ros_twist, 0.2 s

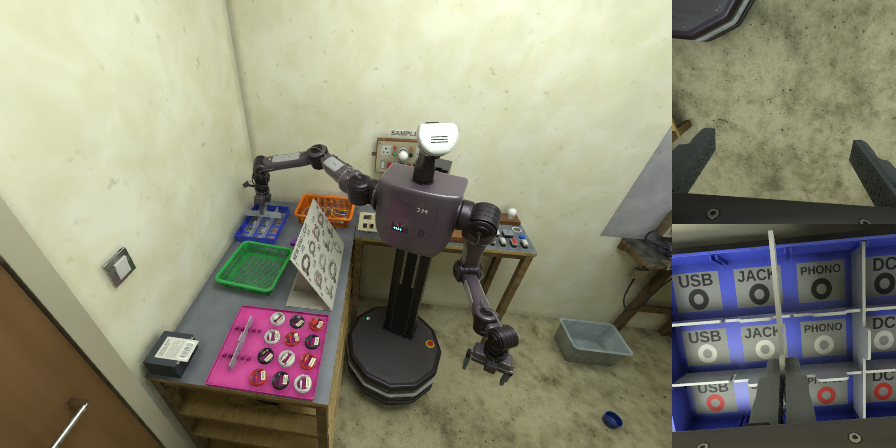R 21 -799 905, 5 -13 -99, -94 -33 0, 2. L 323 368 780, 0 0 -100, 0 100 0, 110. Base. Camera 1045 167 1818, -72 -37 -59, -46 89 0

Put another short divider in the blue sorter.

right_twist: {linear: {x: -0.042, y: -0.023, z: -0.073}, angular: {x: 0.02, y: 0.02, z: -0.01}}
right_gripper: {position: 0.000}
left_twist: {linear: {x: 0.000, y: 0.000, z: 0.000}, angular: {x: 0.00, y: 0.00, z: 0.00}}
left_gripper: {position: 0.110}
cmd_vel: {linear: {x: 0.000, y: 0.000}, angular: {z: 0.00}}
